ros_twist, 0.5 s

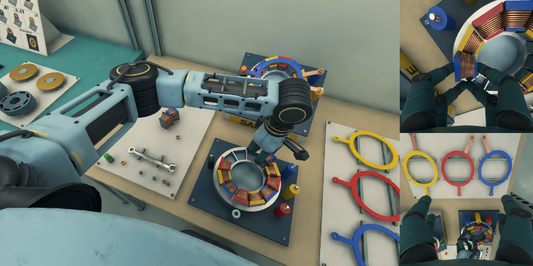R 414 -341 1131, 0 0 -100, -100 0 0, 112, tips 19 -66 131, 19 66 131, -19 66 131, -19 -66 131. L 420 -46 961, 4 0 -100, -86 50 -4, 26, tips 19 20 130, 19 -22 131, -19 -4 130, -19 5 130. Base. Camera 120 24 1444, 51 21 -83, 38 -93 0

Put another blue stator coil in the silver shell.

right_twist: {linear: {x: 0.000, y: 0.000, z: 0.000}, angular: {x: 0.00, y: 0.00, z: 0.00}}
right_gripper: {position: 0.112}
right_thumb: {thumb_x: 0.000, thumb_y: 0.000, thumb_z: 0.000}
right_index: {index_x: 0.000, index_y: 0.000, index_z: 0.000}
right_middle: {middle_x: 0.000, middle_y: 0.000, middle_z: 0.000}
right_ring: {ring_x: 0.000, ring_y: 0.000, ring_z: 0.000}
left_twist: {linear: {x: 0.000, y: 0.000, z: -0.006}, angular: {x: 0.00, y: 0.00, z: 0.00}}
left_gripper: {position: 0.011}
left_thumb: {thumb_x: 0.000, thumb_y: 0.000, thumb_z: 0.000}
left_index: {index_x: 0.000, index_y: 0.000, index_z: 0.000}
left_middle: {middle_x: 0.000, middle_y: 0.000, middle_z: 0.000}
left_ring: {ring_x: 0.000, ring_y: 0.000, ring_z: 0.000}
cmd_vel: {linear: {x: 0.000, y: 0.000}, angular: {z: 0.000}}
